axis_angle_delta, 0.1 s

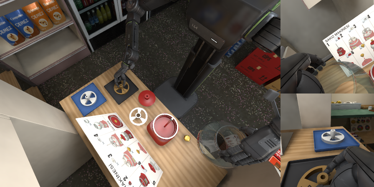R 531 -188 899, 32 56 -77, 87 -49 0, 11, tips 13 23 104, 13 55 106, 6 38 53, -9 36 47, -18 35 43. L 452 353 1237, 1 -14 -99, -100 -8 0, 81, tips 13 13 102, 19 -95 101, 4 -94 105, -10 -90 103, -24 -87 87. Base. Camera 682 199 1667, -25 -31 -92, -77 64 -1

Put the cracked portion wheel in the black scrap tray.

right position: -0.3 -1.1 2.1; rotation: -0.53 0.85 0.01 0.1; gripper: 1.3; thumb: 0.0 -0.2 0.0; index: 0.0 0.2 0.0; middle: 0.0 0.0 0.0; ring: 0.0 -0.1 0.0; little: 0.0 0.0 0.0
left position: 0.0 0.0 0.1; gripper: 8.0; thumb: -0.3 -1.6 0.2; index: 0.0 1.4 0.4; middle: 0.0 1.6 0.2; ring: 0.1 0.8 0.2; little: 0.0 0.0 0.0
base: 0.0 0.0 0.0
